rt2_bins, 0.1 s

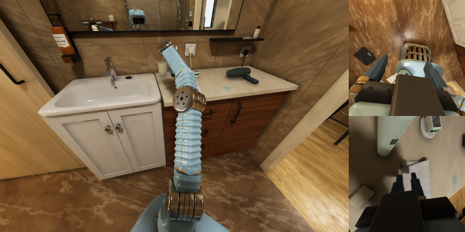R 360 -731 886, -14 -56 -82, -68 -55 49, 23. L 425 202 892, 0 0 -100, 0 -100 0, 94. Camera 17 -75 1170, 41 -66 -63, -85 -52 0

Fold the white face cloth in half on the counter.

0 130 126 125 128 129 127 185 128 128 128 128 128 128 0
